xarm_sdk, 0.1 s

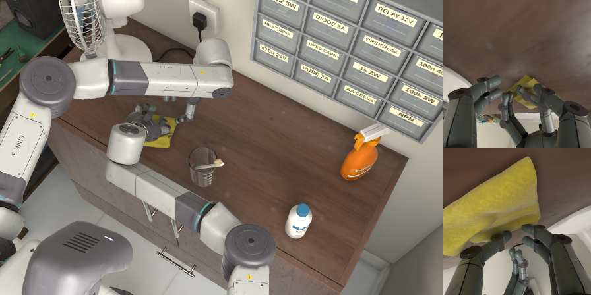R 624 308 821, 70 25 -67, -8 96 27, 16, tips 0 -17 146, 12 16 147, -12 16 147. L 665 271 840, -27 38 -89, -59 -79 -16, 51, tips 0 35 146, 12 -33 147, -12 -34 147. Camera 118 -215 1950, 41 25 -88, 53 -85 1
right.set_servo_cartesian([624.5, 308.2, 821.4, 157.6, 44.0, 168.6])
right.set_gripper_position(107)
right.move_thumb(0.0, -17.3, 145.7)
right.move_index(11.5, 15.7, 146.8)
right.move_middle(-11.5, 15.7, 146.8)
left.set_servo_cartesian([664.8, 271.0, 840.1, -169.5, 25.7, -31.9])
left.set_gripper_position(345)
left.move_thumb(0.0, 34.8, 145.6)
left.move_index(11.5, -33.3, 146.8)
left.move_middle(-11.5, -33.6, 146.8)

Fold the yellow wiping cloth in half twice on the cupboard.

right.set_servo_cartesian([624.8, 308.1, 820.3, 157.4, 43.9, 168.5])
right.set_gripper_position(123)
right.move_thumb(0.0, -20.3, 146.3)
right.move_index(11.5, 15.7, 146.9)
right.move_middle(-11.5, 15.4, 146.8)
left.set_servo_cartesian([661.8, 285.3, 840.8, -171.1, 16.0, -17.1])
left.move_thumb(0.0, 34.9, 145.5)
left.move_index(11.5, -34.2, 147.1)
left.move_middle(-11.5, -33.2, 147.0)
